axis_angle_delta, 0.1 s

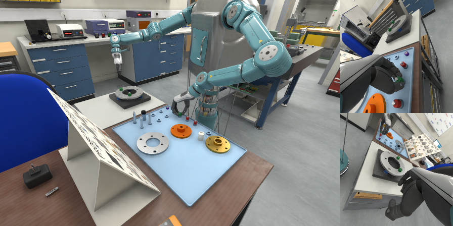R 593 -213 102, 0 -1 -100, 9 100 -1, 30, tips 16 16 107, 16 78 107, 6 44 74. L 319 256 30, 0 0 -100, -91 42 0, 12, tips 16 -33 124, 24 -60 125, 7 -61 125. Base. Camera 610 975 514, -26 -80 -53, -96 29 3

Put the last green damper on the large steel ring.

right position: 0.0 0.0 0.0; gripper: 3.0; thumb: -0.1 -0.1 0.0; index: -0.1 0.0 0.0; middle: 0.0 0.0 -0.1
left position: 0.0 0.0 0.1; gripper: 0.0; thumb: 0.1 -1.2 -0.4; index: -0.1 0.5 -0.2; middle: 0.0 0.6 -0.2
base: 0.0 0.0 0.0
